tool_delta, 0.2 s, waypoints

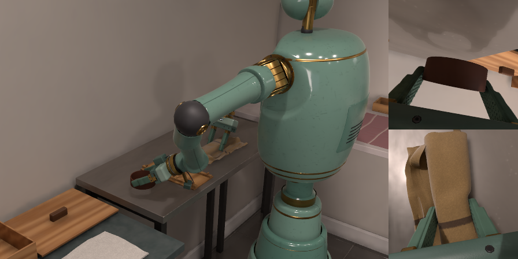R 110 850 1815, -28 88 -37, -80 0 61, 48. L -147 806 1465, -81 50 30, -35 0 -94, 84. Base. Camera 1728, 1 40 92, 100 -3 0

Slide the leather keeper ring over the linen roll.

R500500499500500500495 L499500500500500500494 B500500500
